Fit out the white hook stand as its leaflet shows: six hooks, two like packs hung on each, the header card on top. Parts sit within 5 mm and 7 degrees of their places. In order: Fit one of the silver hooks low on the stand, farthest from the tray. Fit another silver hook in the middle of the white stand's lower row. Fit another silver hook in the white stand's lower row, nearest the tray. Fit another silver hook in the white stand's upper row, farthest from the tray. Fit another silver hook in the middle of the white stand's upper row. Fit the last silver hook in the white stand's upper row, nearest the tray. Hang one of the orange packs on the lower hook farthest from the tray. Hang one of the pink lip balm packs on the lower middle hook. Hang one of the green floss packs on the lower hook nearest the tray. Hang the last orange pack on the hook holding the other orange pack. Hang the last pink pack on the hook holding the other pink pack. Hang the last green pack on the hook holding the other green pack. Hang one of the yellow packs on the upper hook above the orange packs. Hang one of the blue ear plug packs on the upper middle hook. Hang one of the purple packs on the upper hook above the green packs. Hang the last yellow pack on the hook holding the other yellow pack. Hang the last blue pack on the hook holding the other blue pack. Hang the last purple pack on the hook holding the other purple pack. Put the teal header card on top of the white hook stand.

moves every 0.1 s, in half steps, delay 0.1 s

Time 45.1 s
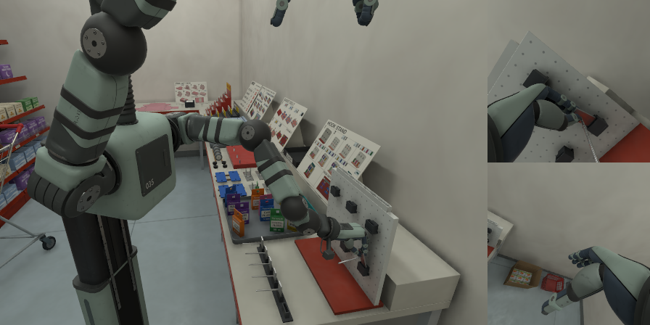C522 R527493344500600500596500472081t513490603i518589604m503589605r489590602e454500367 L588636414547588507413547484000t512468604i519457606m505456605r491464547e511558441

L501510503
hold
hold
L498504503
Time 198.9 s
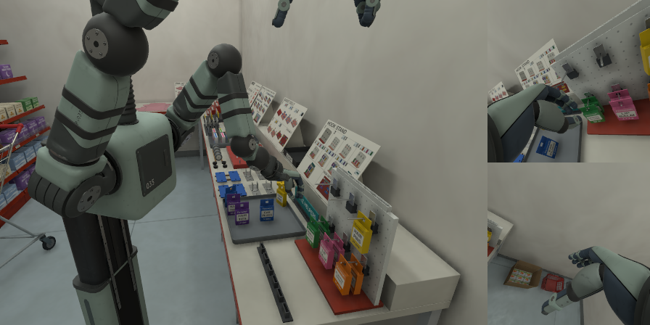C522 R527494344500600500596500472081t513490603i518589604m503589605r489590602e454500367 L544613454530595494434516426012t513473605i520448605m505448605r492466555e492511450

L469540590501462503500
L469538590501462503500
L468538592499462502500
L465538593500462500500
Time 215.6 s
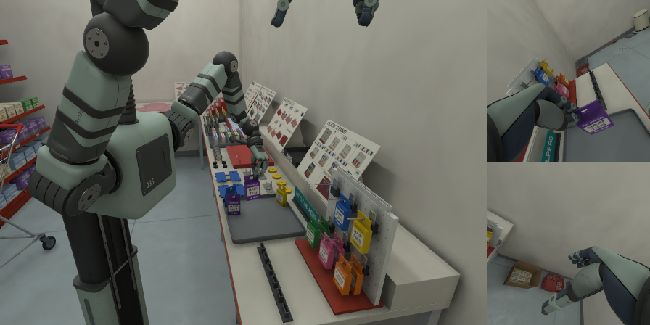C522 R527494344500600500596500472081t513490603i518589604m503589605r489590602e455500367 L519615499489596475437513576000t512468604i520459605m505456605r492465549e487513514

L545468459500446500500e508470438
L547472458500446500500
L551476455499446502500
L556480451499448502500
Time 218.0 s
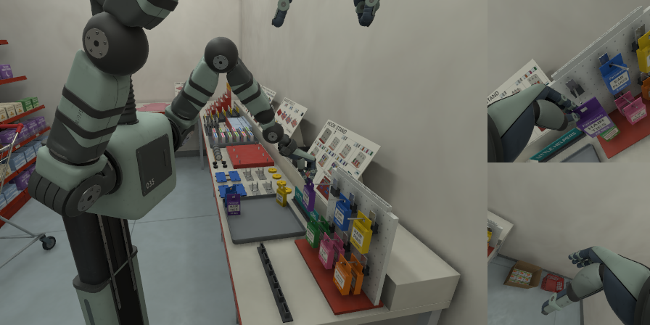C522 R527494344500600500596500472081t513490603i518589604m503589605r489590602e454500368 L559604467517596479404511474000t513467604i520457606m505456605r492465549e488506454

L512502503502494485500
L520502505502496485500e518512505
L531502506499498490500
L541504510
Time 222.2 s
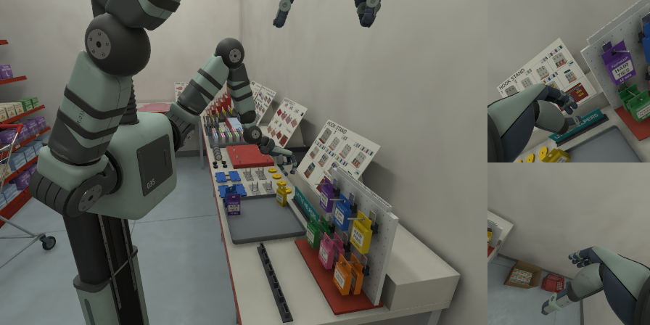C522 R527493344500600500596500472081t513490603i518589604m503589605r489590602e455500367 L547614502527595482408519466012t512473604i520448605m505448605r492466555e493508494

L496548595501494503500
L498548596501492503500
L500546597501492503500
L500546597501492503500
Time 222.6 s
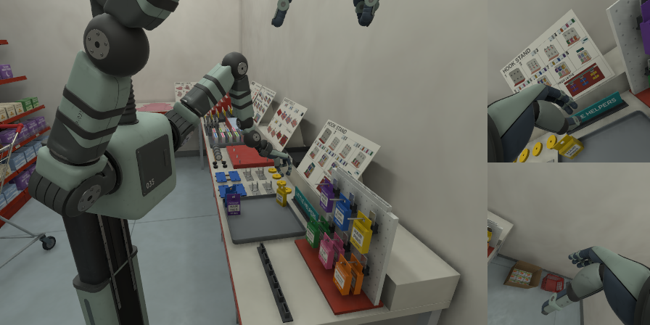C522 R527494344500600500596500472081t513490603i518589604m503589605r489590602e455500367 L547624523525595483409517461012t512473604i520448605m505448605r492466555e496519511

L498544600501490503500
L497544597501490503500
L497542590502490504500
L497542577502490504500
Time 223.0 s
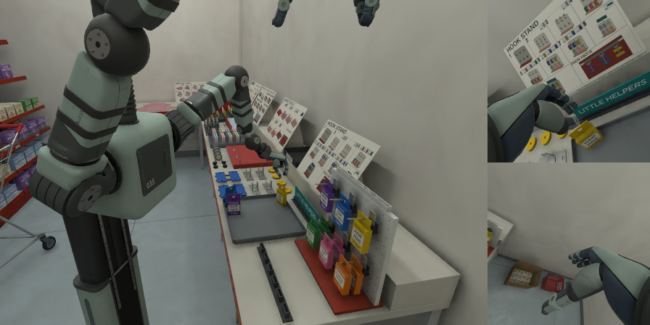C522 R527493344500600500596500472081t513490603i518589604m503589605r489590602e455500367 L547634544524596485412515455012t512473604i520448605m505448605r492466555e496530522

L498540552501492503500
L498536524
L498520508
hold
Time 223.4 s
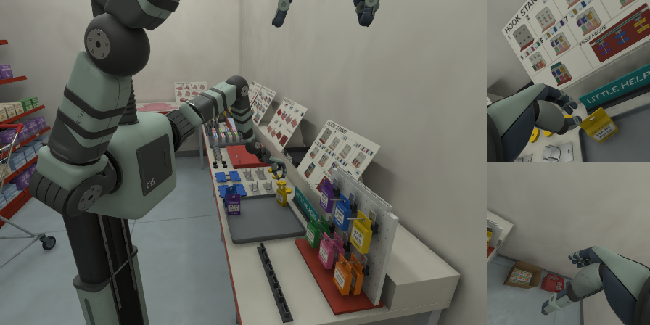C522 R527494344500600500596500472081t513490603i518589604m503589605r489590602e455501367 L547642552523596486413513452012t512473604i520448605m505448605r492466555e496538526

hold
hold
hold
hold
hold
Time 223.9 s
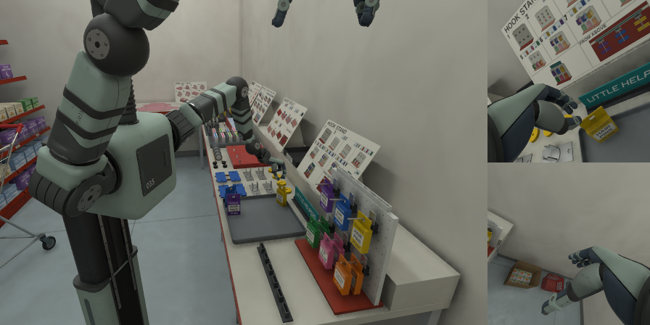C522 R527494344500600500596500472081t513490603i518589604m503589605r489590602e455500367 L547642552523596486413514452012t512473604i520448605m505448605r492466555e496538526

L498498496
hold
hold
hold
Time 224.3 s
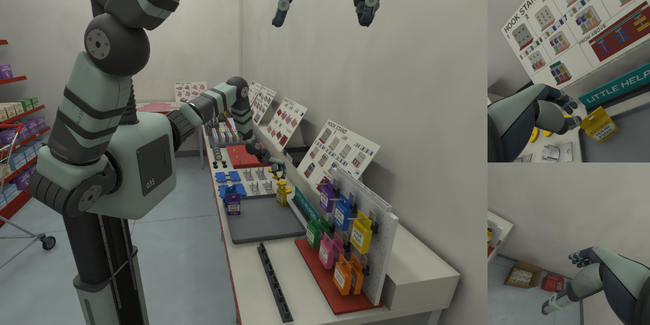C522 R527494344500600500596500472081t513490603i518589604m503589605r489590602e455500367 L547642551523596486413514452012t512473604i520448605m505448605r492466555e496538526

L497518501t500503500i500497500m500497500
L499538502500498500500
L498544503
L497536501
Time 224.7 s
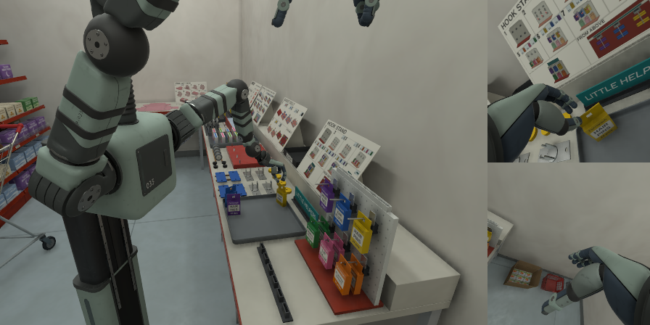C522 R527494344500600500596500472081t513490603i518589604m503589605r489590602e455501367 L547648552523596486414514452017t512475604i520446605m505446605r492466555e496544529

L496520500
L497504498
hold
hold
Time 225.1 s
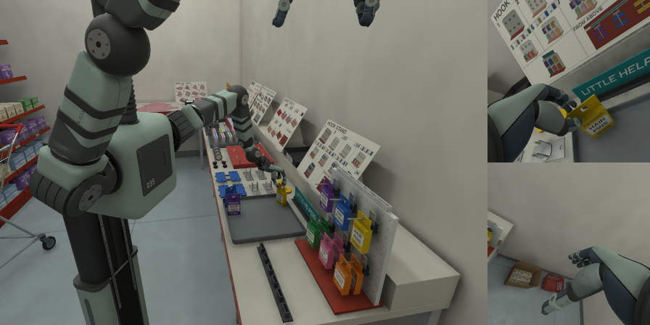C522 R527493344500600500596500472081t513490603i518589604m503589605r489590602e455500367 L547652552523596486414514451018t512476604i520445605m505446605r492466555e496546530

Lt500499500i500502500m500502500
Lt500496500i500505500m500505500
Li500505500
Lt500496500i499506500m500505500
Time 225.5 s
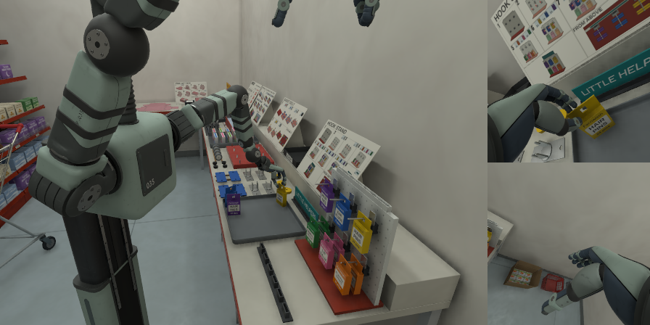C522 R527493344500600500596500472081t513490603i518589604m503589605r489590602e455500367 L547652552523596486414514452013t512474604i520448606m505449605r492466555e496546530

Lt500497500i499506500m500505500
Lt500497500i500506500m500505500
Lt500497501i500506500m500505500
Lt500496501m500505500
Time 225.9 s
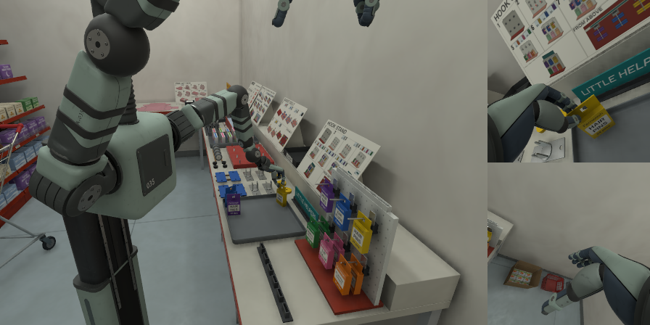C522 R527494344500600500596500472081t513490603i518589604m503589605r489590602e455500367 L547652552523596486414514451003t512470604i520455606m505454605r492466555e496546530

Lt500495500m500503500
Lt501496498i499503499m500501499
Lt501491496i499505498m499504497r500499498
Lt502486494i498508497m499506496r500500497
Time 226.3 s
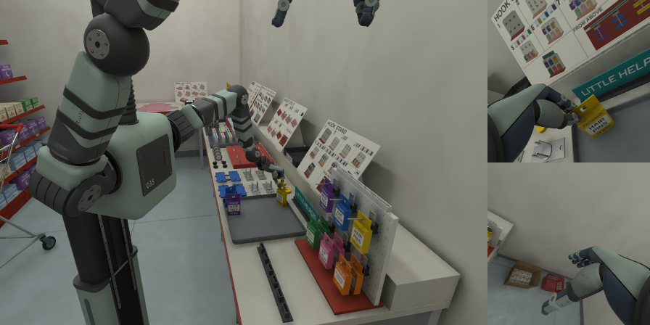C522 R527494344500600500596500472081t513490603i518589604m503589605r489590602e455500367 L547651552523596486414514452000t512469605i520457606m506456606r492466555e496546530

hold
L498494499r500500498
L498474499t501490497i498505498m500505498r500500498
L497450498t501491497m500504498r500500498
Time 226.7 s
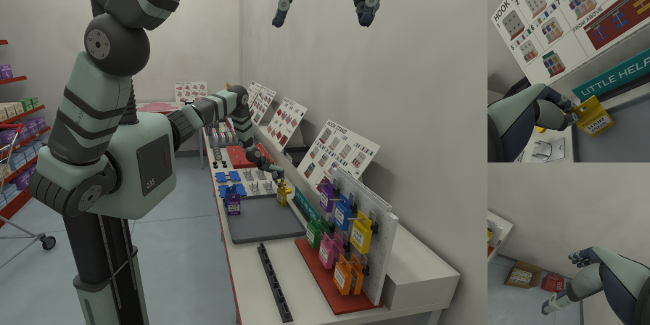C522 R527494344500600500596500472081t513490603i518589604m503589605r489590602e455501367 L547651552523596486414513451000t512468604i520458605m505457605r492466552e496544529

L498422496t501492497i499504498r500500498
L498404496t501492498r500500498
L497394494t501493498i499503499m499503499r500499498
L496398484500502500500
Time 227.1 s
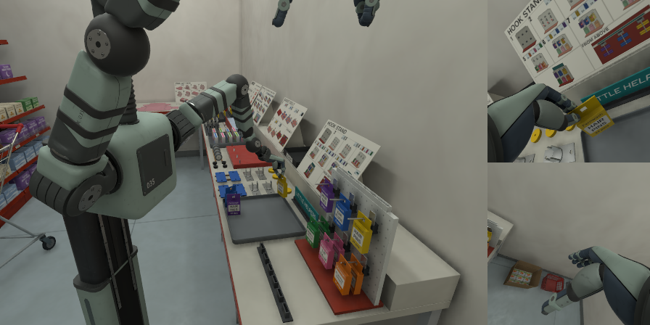C522 R527494344500600500596500472081t513490603i518589604m503589605r489590602e455500367 L547634551523596486414514451000t512468604i520458605m506457605r492466549e495529521

L489424450499504502500r500499499
L484452415499506502500
L483468398499508502500t501494498
L484470392500508500500
